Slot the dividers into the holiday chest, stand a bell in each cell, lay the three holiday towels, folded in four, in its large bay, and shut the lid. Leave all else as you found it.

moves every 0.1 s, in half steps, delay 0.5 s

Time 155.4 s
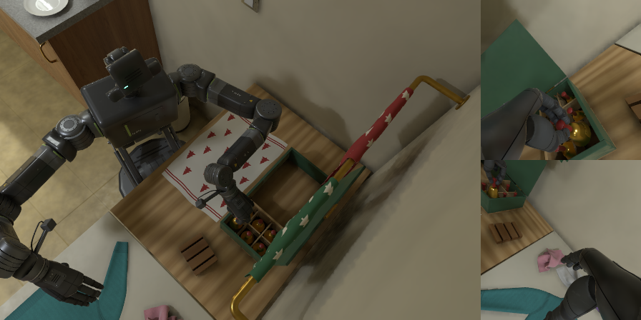C565 R407745265499600501591502458096t515488623i521606624m504606625r487607622l472604602e338742313 L521780322502600498425503566003t514464624i524446625m505445625r490457556l478458551e543742408

L500510503
L500510503
L500510503
L500510503
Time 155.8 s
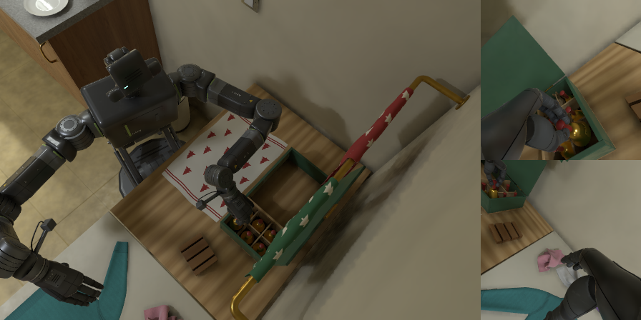C565 R407745265499600501591501458096t515488623i521606624m504606625r487607622l472604602e338742313 L521782322502600498425503566003t514464624i524446625m505445625r490457556l478458551e543742408

L501510504
L501510504t500490497
L500510503
L500508503
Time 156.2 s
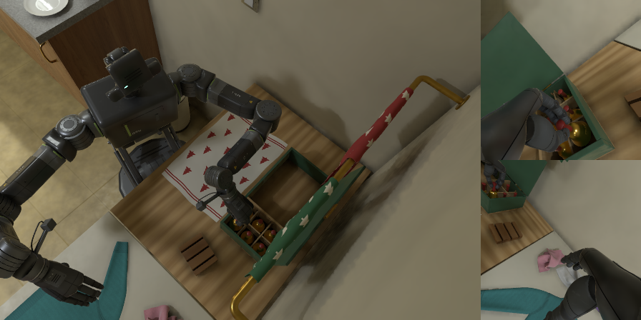C565 R408745265499600501591502458096t515488623i521606624m504606625r487607622l472604602e338742313 L521785322502600498425503566003t514464624i524446625m505445625r490457556l478458551e543744408

L500510503
L501510501
L500510503
L500510503
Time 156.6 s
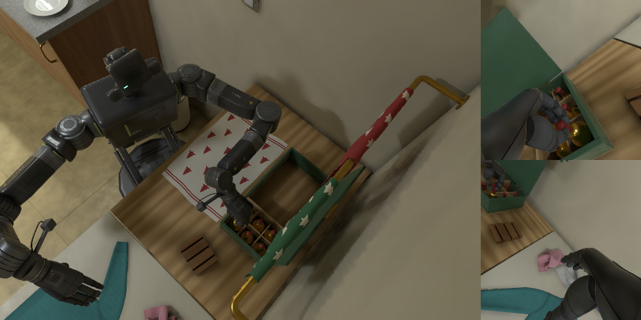C565 R407745265499600501591502458096t515488623i521606624m504606625r487607622l472604602e338742313 L521787322502600498425503566004t514464624i524446625m505445625r490457556l478458551e543745408

L501510504
L501510504
L500508503t501489497
L500508503
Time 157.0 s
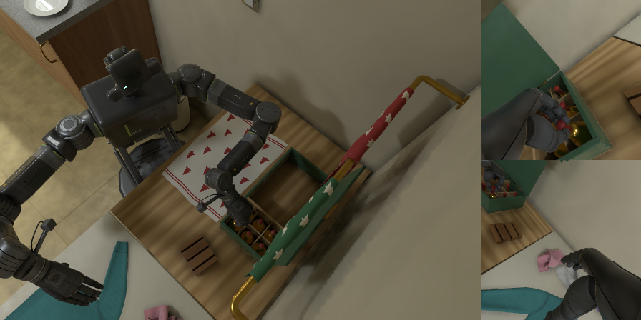C565 R407745265499600501591501458096t515488623i521606624m504606625r487607622l472604602e338742313 L521790322502600498425503566004t514464624i524446625m505445625r490457556l478458551e544747408

L500508503
L500510503
L501510501
L501508501
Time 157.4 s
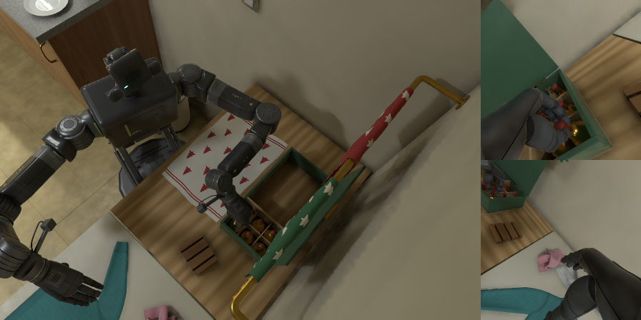C565 R407745265499600501591502458096t515488623i521606624m504606625r487607622l472604602e338742313 L521792322502600498425503566004t514464624i524446625m505445625r490457556l478458551e544748408

L500508503
L500508503
L500510503e499498496
L501508501
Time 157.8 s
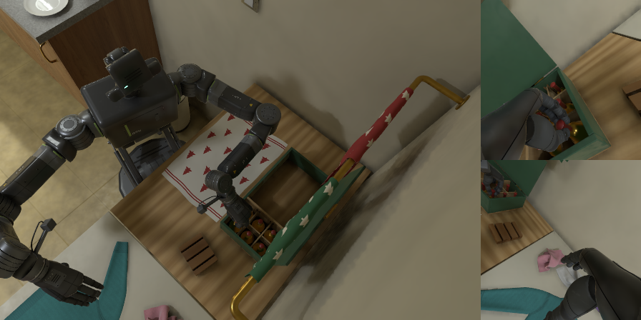C565 R407745265499600501591501458096t515488623i521606624m504606625r487607622l472604602e338742313 L521795322502600498425503566003t515464624i524446625m505445625r490457556l478458551e544749408

L500504503
L499502501
L500504503
L500506503
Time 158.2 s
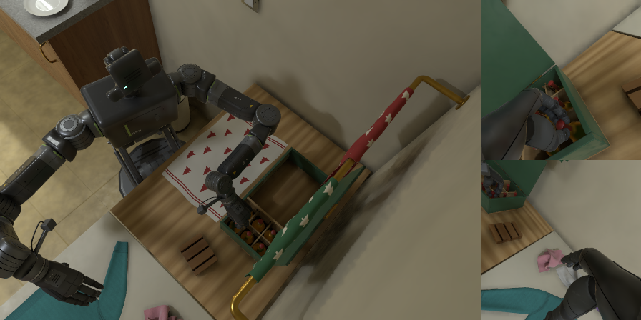C565 R407745265499600501591502458096t515488623i521606624m504606625r487607622l472604602e338742313 L521797322502600498425503566003t515464624i524446625m505445625r490457556l478458551e544750408

hold
L500498503
hold
hold
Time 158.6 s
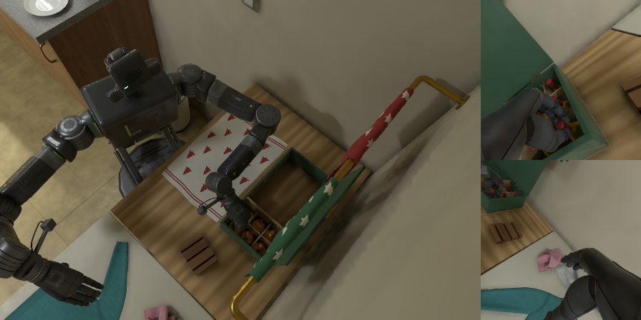C565 R407745265499600501591501458096t515488623i521606624m504606625r487607622l472604602e338742313 L521799322502600498425503566003t515464624i524446625m505446625r490457556l478458551e544750408

hold
hold
hold
L501498504t500494498i499502499m500504498
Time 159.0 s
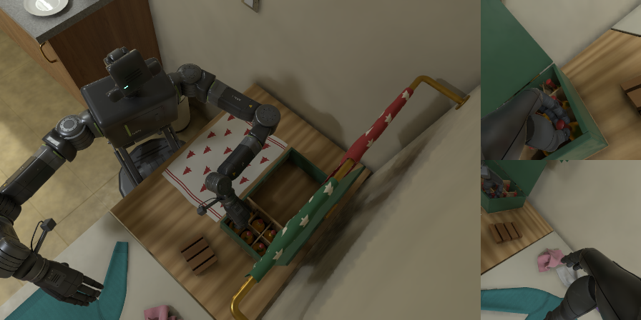C565 R408745265499600501591502458096t515488623i521606624m504606625r487607622l472604602e338742313 L521799322502600498425503566003t515464624i524446625m505446625r490457556l478458551e544750408

Lt500501500i500501500m500501500
Li500499500m500499500
Lt500502500i500498500m500498500
Lt500502500i500497500m500497500
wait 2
Lt500499500i500498500m500498500r500502502l500501502
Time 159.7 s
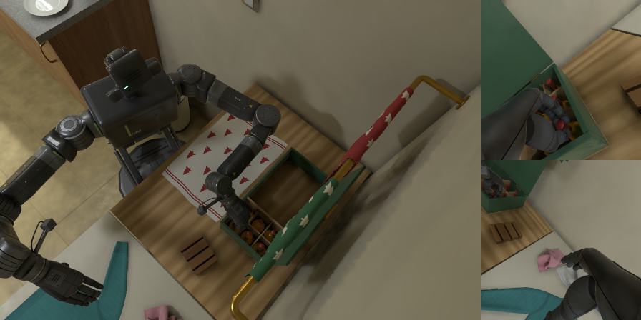C565 R407745265499600501591501458096t515488623i521606624m504606625r487607622l472604602e338742313 L521799322502600498425503566006t515466625i524445625m505445625r490457556l478458551e544750408

Lt500501500i500495500m501496500r500503504l500501503
Lm501496500r500502506l501502506
Ll500501503
Lr500500503l501502504
Lt500501500m500499500r500500502l501501503
